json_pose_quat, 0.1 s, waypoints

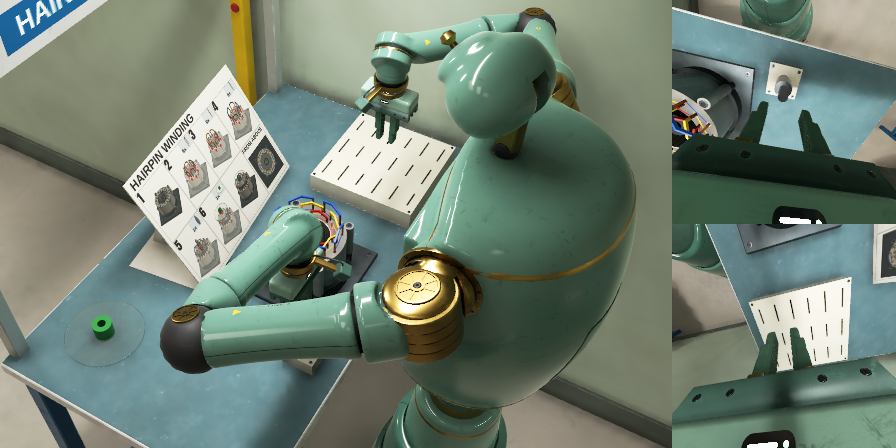R 353 -331 228, 0 0 -100, 100 0 0, 18. L 308 107 162, -1 0 -100, 0 100 0, 44. Base. Camera -148 823 1334, 31 -59 -74, -87 -49 2
{"right": {"position": [0.353, -0.331, 0.228], "rotation": [0.000, 0.706, 0.708, 0.001], "gripper": 0.018}, "left": {"position": [0.308, 0.107, 0.162], "rotation": [0.004, 0.000, -1.000, 0.001], "gripper": 0.044}, "base": [0.000, 0.000, 0.000]}

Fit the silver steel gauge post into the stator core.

{"right": {"rotation": [0.001, 0.705, 0.709, -0.001]}, "left": {"position": [0.298, 0.101, 0.154], "rotation": [0.000, 0.000, -1.000, 0.000]}}
